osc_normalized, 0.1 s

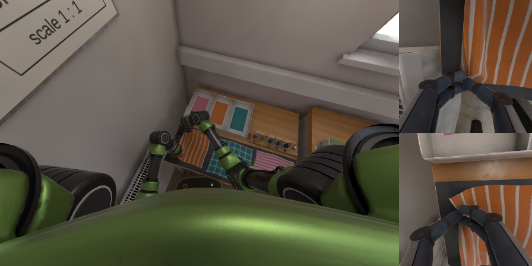R 487 62 52, 6 11 -99, -33 -94 -12, 0, tips 0 -16 144, 12 -3 145, -12 -3 145. L 322 138 53, 6 13 -99, -39 -91 -14, 0, tips 0 4 141, 12 -7 144, -12 -6 144. Base. Head -3 66. Camera 92 -3 877, 40 -2 -91, -5 -100 0

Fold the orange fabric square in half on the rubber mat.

[-0.009, -0.018, 0.014, 0.030, -0.010, 0.000, 1.00, 0.000, 0.000, 0.000, 0.000, 0.000, 0.000, 0.000, 0.000, 0.000, -0.006, -0.019, 0.015, 0.029, -0.017, 0.000, 1.00, 0.000, 0.000, 0.000, 0.000, 0.000, 0.000, 0.000, 0.000, 0.000, 0.000, 0.000, 0.000, 0.000, 0.000]
